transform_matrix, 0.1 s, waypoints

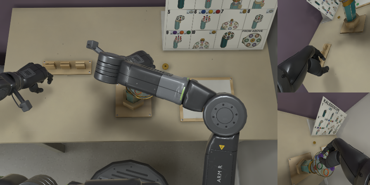R 479 68 213, -7 -7 -100, 85 -53 -2, 5, tips 16 33 124, 16 60 126, 6 45 63, -10 43 56, -22 42 50. L 379 385 130, 0 1 -100, -90 44 1, 13, tips 15 -27 125, 15 -67 125, 7 -44 74, -10 -40 66, -21 -39 60. Base. Camera 139 -16 1091, 30 7 -95, 25 -97 1
right matrix: 0.529 0.846 -0.068 0.479 0.843 -0.533 -0.071 0.068 -0.096 -0.020 -0.995 0.213; gripper: 0.005; thumb: 0.016 0.033 0.124; index: 0.016 0.060 0.126; middle: 0.006 0.045 0.063; ring: -0.010 0.043 0.056; little: -0.022 0.042 0.050
left matrix: -0.443 -0.896 -0.002 0.379 -0.896 0.443 0.012 0.385 -0.010 0.007 -1.000 0.130; gripper: 0.013; thumb: 0.015 -0.027 0.125; index: 0.015 -0.067 0.125; middle: 0.007 -0.044 0.074; ring: -0.010 -0.040 0.066; little: -0.021 -0.039 0.060
base: 0.000 0.000 0.000

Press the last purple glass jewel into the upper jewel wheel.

right matrix: 0.529 0.846 -0.068 0.479 0.843 -0.533 -0.071 0.069 -0.096 -0.020 -0.995 0.215; gripper: 0.004; thumb: 0.016 0.032 0.124; index: 0.016 0.061 0.126; ring: -0.010 0.044 0.056; little: -0.021 0.041 0.051
left matrix: -0.453 -0.891 0.003 0.379 -0.891 0.453 0.016 0.385 -0.015 0.005 -1.000 0.130; thumb: 0.015 -0.028 0.124; index: 0.015 -0.066 0.125; little: -0.022 -0.039 0.059
